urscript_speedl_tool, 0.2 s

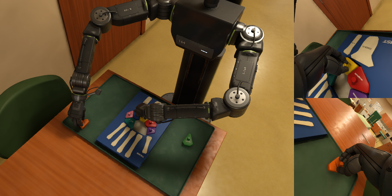R -246 915 581, 0 100 0, -22 0 -98, 18, tips 12 24 104, 20 55 105, 5 55 105, -8 33 55, -18 33 50. L 44 903 614, 1 100 6, 61 4 -80, 4, tips 12 -30 105, 20 -47 106, 6 -47 106, -8 -36 47, -18 -35 43. Base. Camera 948, 5 78 63, 100 -6 0

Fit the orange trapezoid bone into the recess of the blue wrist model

speedl(in_tool([0.000, 0.000, 0.000, 0.00, 0.00, 0.00]), a=5) # right
rq_move(197) # right
set_thumb([0.000, 0.000, 0.000]) # right
set_index([0.000, 0.000, 0.000]) # right
set_middle([0.000, 0.000, 0.000]) # right
set_ring([0.000, 0.000, 0.000]) # right
set_little([0.000, 0.000, 0.000]) # right
speedl(in_tool([0.012, -0.003, 0.010, -0.02, -0.08, 0.00]), a=5) # left
rq_move(255) # left
set_thumb([0.000, 0.000, 0.000]) # left
set_index([0.000, 0.000, 0.000]) # left
set_middle([0.000, 0.000, 0.000]) # left
set_ring([0.000, 0.000, 0.000]) # left
set_little([0.000, 0.000, 0.000]) # left
set_base([0.000, 0.000, 0.00])
